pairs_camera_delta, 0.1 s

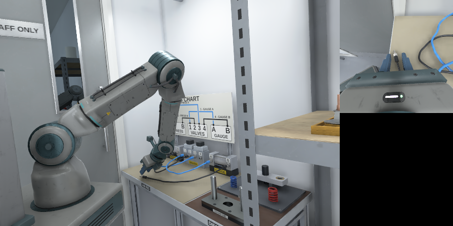R -119 281 1020, -47 68 57, 70 -11 71, 30. Base. Camera 389, -8 -99 -8

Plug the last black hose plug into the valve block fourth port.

position x=-1 y=+4 z=+1 rotation rx=+0.0 ry=+0.1 rz=-0.1 | base forward=+0 left=+0 turn_left=+0.0
